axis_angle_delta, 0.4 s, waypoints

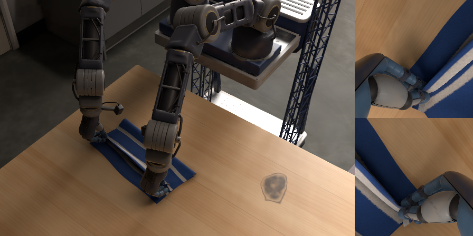R 782 -34 883, -51 6 -86, 85 -11 -51, 0, tips 13 34 106, 18 44 106, 3 43 106, -11 39 102. L 816 215 884, -50 6 -86, -85 11 51, 0, tips 12 -32 105, 19 -43 106, 3 -42 106, -11 -39 102. Camera 1389 689 1910, -56 -41 -72, -60 80 1

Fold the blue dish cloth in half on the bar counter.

right position: 0.1 0.0 0.0; rotation: -0.26 -0.97 -0.01 0.3; gripper: 2.6; thumb: 0.0 -1.4 -0.1; index: 0.0 1.5 -0.1; middle: 0.0 1.6 -0.1; ring: 0.0 1.7 0.1
left position: 0.0 0.1 0.0; rotation: -0.10 -0.99 0.00 0.3; gripper: 2.6; thumb: 0.1 1.2 -0.1; index: -0.1 -1.6 0.0; middle: 0.0 -1.6 -0.1; ring: 0.0 -1.7 0.0
